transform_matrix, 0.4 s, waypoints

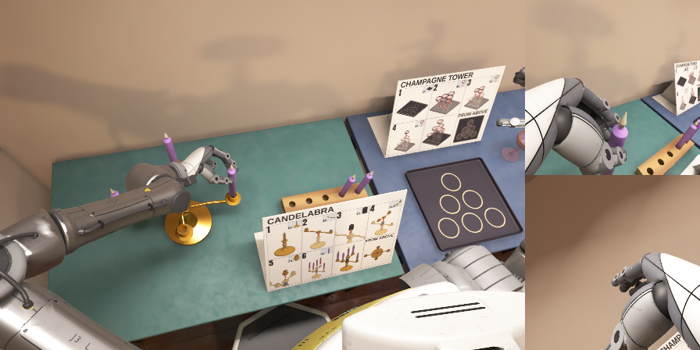R 316 -593 558, 86 51 -11, 51 -80 30, 104, tips 9 -10 133, 25 112 135, 7 113 135, -11 113 131. L 555 -10 312, -40 -60 -70, -82 58 -2, 15, tips 16 -34 134, 26 -64 135, 7 -65 136, -11 -46 60. Base. Camera 185 171 1123, 36 -28 -89, -50 -86 7
right matrix: -0.060 0.514 0.855 0.316 0.317 -0.803 0.505 -0.593 0.947 0.301 -0.114 0.558; gripper: 0.104; thumb: 0.009 -0.010 0.133; index: 0.025 0.112 0.135; middle: 0.007 0.113 0.135; ring: -0.011 0.113 0.131
left matrix: -0.413 -0.818 -0.401 0.555 -0.560 0.575 -0.596 -0.010 0.718 -0.022 -0.696 0.312; gripper: 0.015; thumb: 0.016 -0.034 0.134; index: 0.026 -0.064 0.135; middle: 0.007 -0.065 0.136; ring: -0.011 -0.046 0.060
base: 0.000 0.000 0.000

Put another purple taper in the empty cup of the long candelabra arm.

right matrix: -0.061 0.514 0.856 0.317 0.318 -0.803 0.505 -0.593 0.946 0.303 -0.114 0.558
left matrix: -0.413 -0.818 -0.401 0.555 -0.561 0.575 -0.596 -0.010 0.718 -0.021 -0.696 0.305; gripper: 0.000; thumb: 0.015 -0.046 0.131; index: 0.025 -0.058 0.133; middle: 0.007 -0.059 0.133
